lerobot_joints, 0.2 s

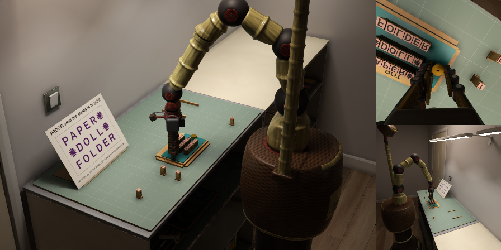R joints -16 8 42 102 1 28 166, 473 132 968, -1 0 -100, -50 86 1, 23. Torso joints 332. Base. Camera -504 1770 2228, 42 -75 -51, -87 -49 0
{"j1.pos": -16.3, "j2.pos": 8.2, "j3.pos": 42.4, "j4.pos": 101.6, "j5.pos": 0.6, "j6.pos": 28.1, "j7.pos": 165.6, "grip.pos": 18, "t1.pos": 331.6, "forward.pos": 0.0, "left.pos": 0.0, "turn_left.pos": 0.0}

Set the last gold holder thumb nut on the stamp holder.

{"j1.pos": -16.4, "j2.pos": 8.4, "j3.pos": 42.5, "j4.pos": 101.5, "j5.pos": -0.5, "j6.pos": 28.0, "j7.pos": 166.2, "grip.pos": 25, "t1.pos": 331.6, "forward.pos": 0.0, "left.pos": 0.0, "turn_left.pos": 0.0}
